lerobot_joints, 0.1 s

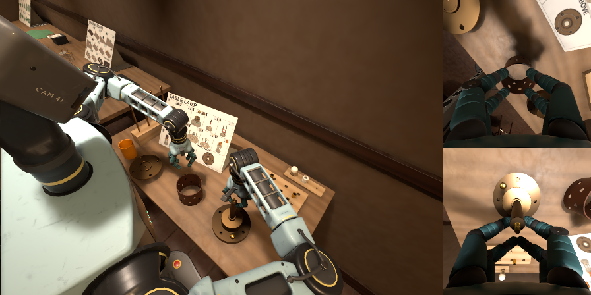R joints 68 23 -86 100 -111 88 152, 415 -24 184, 0 1 -100, -25 97 1, 14, tips 18 -15 130, 19 16 131, -19 5 127, -19 -5 126. L joints 84 72 -107 133 -107 75 46, 336 241 190, 0 0 -100, 96 -30 0, 27, tips 19 22 131, 19 -21 131, -19 -21 131, -19 21 131. Torso joints 790. Base. Camera 132 -285 857, 42 55 -72, 81 -59 2
{"right_j1.pos": 68.0, "right_j2.pos": 22.9, "right_j3.pos": -85.9, "right_j4.pos": 100.1, "right_j5.pos": -110.8, "right_j6.pos": 88.4, "right_j7.pos": 152.3, "right_grip.pos": 13, "right_thumb_x.pos": 18.2, "right_thumb_y.pos": -14.9, "right_thumb_z.pos": 129.7, "right_index_x.pos": 18.6, "right_index_y.pos": 15.8, "right_index_z.pos": 130.8, "right_middle_x.pos": -18.6, "right_middle_y.pos": 5.2, "right_middle_z.pos": 126.9, "right_ring_x.pos": -18.6, "right_ring_y.pos": -5.2, "right_ring_z.pos": 126.5, "left_j1.pos": 84.1, "left_j2.pos": 72.2, "left_j3.pos": -106.9, "left_j4.pos": 133.1, "left_j5.pos": -107.3, "left_j6.pos": 74.9, "left_j7.pos": 46.2, "left_grip.pos": 24, "left_thumb_x.pos": 18.6, "left_thumb_y.pos": 21.6, "left_thumb_z.pos": 131.0, "left_index_x.pos": 18.6, "left_index_y.pos": -21.3, "left_index_z.pos": 131.1, "left_middle_x.pos": -18.6, "left_middle_y.pos": -21.1, "left_middle_z.pos": 131.0, "left_ring_x.pos": -18.6, "left_ring_y.pos": 21.0, "left_ring_z.pos": 130.9, "t1.pos": 789.7, "forward.pos": 0.0, "left.pos": 0.0, "turn_left.pos": 0.0}

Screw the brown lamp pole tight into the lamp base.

{"right_j1.pos": 67.2, "right_j2.pos": 23.2, "right_j3.pos": -84.9, "right_j4.pos": 100.2, "right_j5.pos": -111.3, "right_j6.pos": 89.4, "right_j7.pos": 161.3, "right_grip.pos": 0, "right_thumb_x.pos": 19.0, "right_thumb_y.pos": 2.7, "right_thumb_z.pos": 121.6, "right_index_x.pos": 16.6, "right_index_y.pos": -15.2, "right_index_z.pos": 112.8, "right_middle_x.pos": -18.6, "right_middle_y.pos": -12.1, "right_middle_z.pos": 116.8, "right_ring_x.pos": -18.6, "right_ring_y.pos": 11.6, "right_ring_z.pos": 116.1, "left_j1.pos": 84.1, "left_j2.pos": 72.2, "left_j3.pos": -106.9, "left_j4.pos": 133.2, "left_j5.pos": -107.3, "left_j6.pos": 74.9, "left_j7.pos": 46.3, "left_grip.pos": 24, "left_thumb_x.pos": 18.6, "left_thumb_y.pos": 21.6, "left_thumb_z.pos": 131.0, "left_index_x.pos": 18.6, "left_index_y.pos": -21.6, "left_index_z.pos": 131.2, "left_middle_x.pos": -18.6, "left_middle_y.pos": -21.2, "left_middle_z.pos": 130.9, "left_ring_x.pos": -18.6, "left_ring_y.pos": 21.2, "left_ring_z.pos": 130.8, "t1.pos": 789.7, "forward.pos": 0.1, "left.pos": 0.1, "turn_left.pos": 0.0}
